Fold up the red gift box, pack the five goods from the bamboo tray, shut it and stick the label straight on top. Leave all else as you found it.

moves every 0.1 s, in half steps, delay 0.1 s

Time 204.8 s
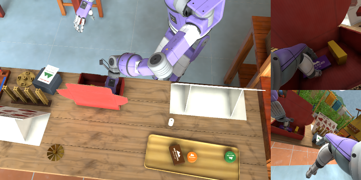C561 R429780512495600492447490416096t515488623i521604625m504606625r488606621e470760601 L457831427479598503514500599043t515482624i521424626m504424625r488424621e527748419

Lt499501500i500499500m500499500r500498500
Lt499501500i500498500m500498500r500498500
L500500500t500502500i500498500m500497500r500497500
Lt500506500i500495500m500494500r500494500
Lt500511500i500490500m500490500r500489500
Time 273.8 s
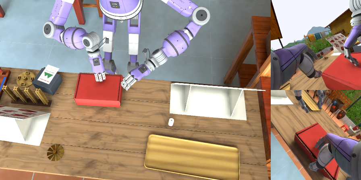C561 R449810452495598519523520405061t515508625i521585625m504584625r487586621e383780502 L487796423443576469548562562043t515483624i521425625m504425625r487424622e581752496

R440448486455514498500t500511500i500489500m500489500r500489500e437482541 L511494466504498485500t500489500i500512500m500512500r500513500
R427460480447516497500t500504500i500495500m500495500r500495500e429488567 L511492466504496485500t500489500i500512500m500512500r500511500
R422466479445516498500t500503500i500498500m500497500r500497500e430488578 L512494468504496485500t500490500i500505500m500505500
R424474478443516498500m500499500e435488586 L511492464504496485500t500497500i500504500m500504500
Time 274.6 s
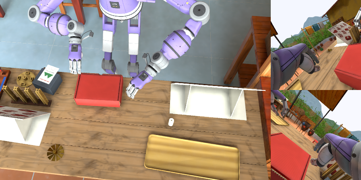C561 R421791442495588453502453412029t516525624i521568625m504569625r487572621e360773528 L492793408461587471557548567007t515465624i521443625m504443625r487442622e575730480

R422502479445516498500m500501500e491504568 L509494464504498485500t501493498i500504498m500502499
R425506480445516498500e504514554 L509492464504498485500t500501500i500499500m500499500
R431508481447514499500e516524540 L509492466502496486500m500499501
R458508490466508501500 L507494479
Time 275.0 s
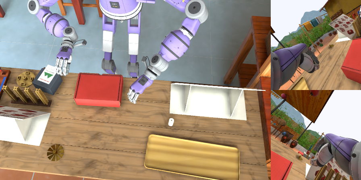C561 R404789436487562422493421439033t515522625i521570625m504571625r487572621e358774542 L495792400471592472561540569000t516459623i521446624m504444624r487442622e569720474

L503498494
R500500498 Lt500500501
hold
hold
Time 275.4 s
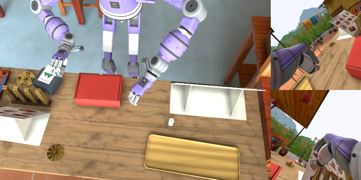C561 R398789434484550415491413451033t515522625i521570625m504571625r487572621e360776545 L496791397475593472561537570005t515464624i521444625m504443625r487442622e566716472

hold
L498500500
hold
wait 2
B496501496
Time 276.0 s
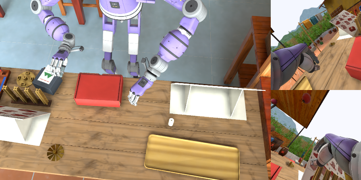C561 R398790434484550415491413451033t515522625i521570625m504571625r487572621e360776545 L496791397475593472561537570005t515463625i521444625m504443625r487442622e566716472

B485505484
B470510468
L503496508500500500500 B457514454
B450516447
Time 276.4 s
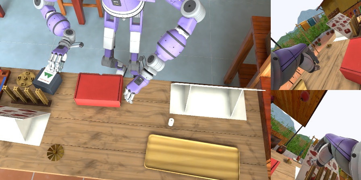C561 R394790447479550416488413452033t515522625i521571625m504571625r487572621e362776556 L489791403473593474566537566005t515463625i521444625m504443625r487442622e565716474

B451516448
B458514456
B471510469
B486505485
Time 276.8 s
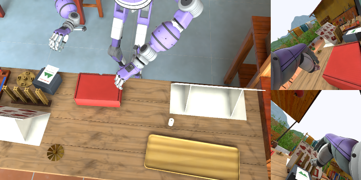C561 R391789479467549420481413454033t515522625i521570625m504571625r487572621e374776592 L478790422470593478574537556005t515463625i521444625m504443625r487442622e562716479

hold
hold
hold
hold
